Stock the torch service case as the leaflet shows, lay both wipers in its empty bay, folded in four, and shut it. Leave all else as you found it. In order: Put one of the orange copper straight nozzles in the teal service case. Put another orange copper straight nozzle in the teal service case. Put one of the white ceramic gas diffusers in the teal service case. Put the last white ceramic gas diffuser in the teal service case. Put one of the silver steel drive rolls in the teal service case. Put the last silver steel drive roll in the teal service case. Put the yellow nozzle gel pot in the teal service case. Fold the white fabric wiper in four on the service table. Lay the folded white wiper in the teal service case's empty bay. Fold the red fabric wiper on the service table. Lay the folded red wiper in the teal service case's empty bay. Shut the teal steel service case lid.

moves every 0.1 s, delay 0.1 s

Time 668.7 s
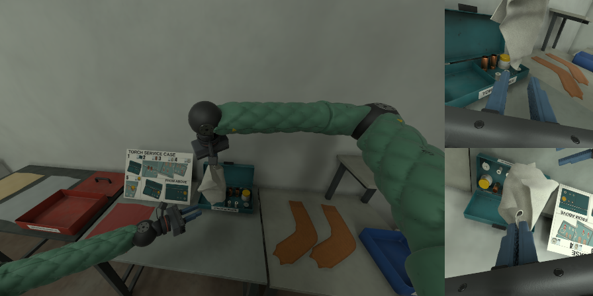C530 R493580363502592539408517464003e614537353 L477640359585503552553495415026e323615264

hold
hold
hold
hold
hold
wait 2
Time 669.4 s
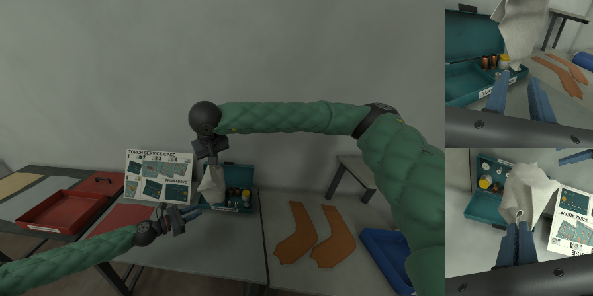C530 R493580363502592539408517464003e614537353 L477640359585503552553495415026e323615264

hold
hold
hold
hold
hold
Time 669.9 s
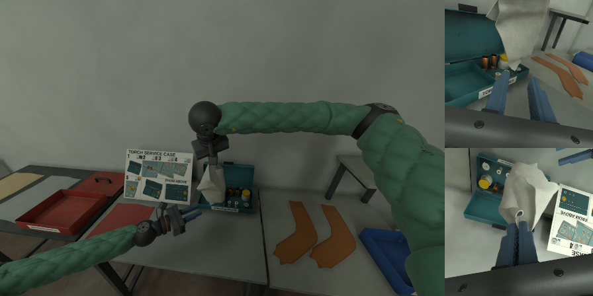C530 R493580363502592539408517464003e614537353 L477640359585503552553495415026e323615264

hold
L502499500501501500500
L503499501501503500503
L505499504500505500500
L506499506500507500507
L508499509500510500500e511515510
L510500510500513500505
